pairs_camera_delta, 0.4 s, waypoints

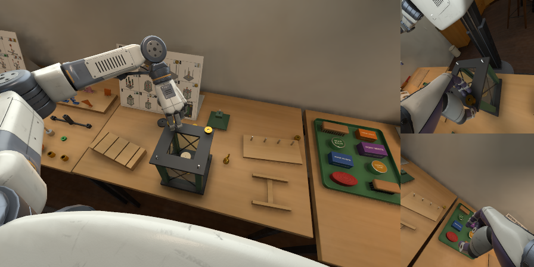R 482 46 392, 0 57 82, 26 -79 55, 22, tips 15 21 124, 15 73 125, 6 43 74, -10 40 66, -21 40 59. L -99 -40 600, 0 57 82, -50 -71 50, 34, tips 16 -22 124, 24 -71 125, 6 -71 125, -10 -41 64, -22 -40 58. Base. Head 14 55. Camera 1454, 0 -57 -82

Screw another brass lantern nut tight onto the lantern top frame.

R: position x=+0 y=+0 z=-1 rotation rx=+0.0 ry=+0.1 rz=+0.0 grip=-1 thumb thumb_x=+0 thumb_y=+0 thumb_z=+0 index index_x=+0 index_y=+0 index_z=+1 middle middle_x=+0 middle_y=+1 middle_z=+0 ring ring_x=+0 ring_y=+0 ring_z=-1 little little_x=+0 little_y=+0 little_z=+0 | L: position x=-1 y=+0 z=-1 rotation rx=+0.0 ry=-9.9 rz=-15.0 grip=+1 thumb thumb_x=+0 thumb_y=+1 thumb_z=+0 index index_x=+0 index_y=-1 index_z=+0 middle middle_x=+0 middle_y=+0 middle_z=+0 ring ring_x=+0 ring_y=+0 ring_z=+2 little little_x=+0 little_y=+0 little_z=+1 | base forward=+0 left=+0 turn_left=+0.0
